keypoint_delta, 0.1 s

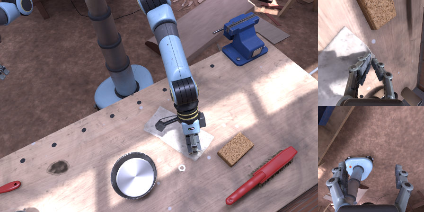R -752 646 602, 0 100 0, -96 0 28, 104. L 55 718 265, 13 89 -43, 7 -45 -89, 2. Camera 1626, -8 85 53, 100 9 0

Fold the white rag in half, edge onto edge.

R500500500 L500507500502487476498511523
